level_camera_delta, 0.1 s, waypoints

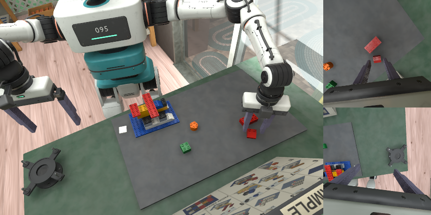R -379 481 356, 0 100 0, -99 0 -13, 128. L 269 663 413, 0 100 -1, 98 0 -21, 48. Base. Camera 718, -8 77 63, 99 10 0

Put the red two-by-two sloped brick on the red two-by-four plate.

R500500500 L501526499500500500500 B500500499
